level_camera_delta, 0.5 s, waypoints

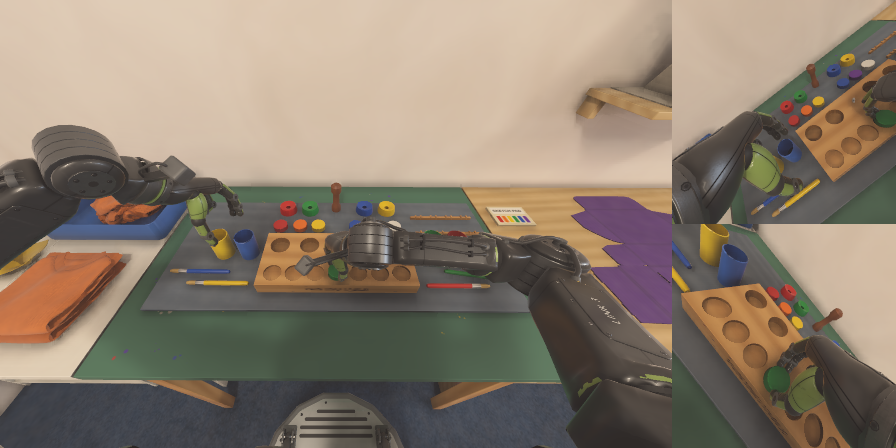R 4 464 310, 1 100 -1, -34 1 94, 34, tips 15 21 124, 24 71 125, 6 70 125, -9 40 59, -21 40 54. L -228 326 324, 16 99 -5, -18 -2 -98, 71, tips 15 -3 124, 24 -89 126, 6 -89 125, -10 -40 65, -22 -39 60. Base. Head 0 45. Camera 531, 0 71 71, 100 0 0

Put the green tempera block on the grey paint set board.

R500465564500500500485t502519495i498488498m500489496r500501498l500502497 L500500500500500500501t500501500i500499500m500500500r500500500l500500500 B500500500
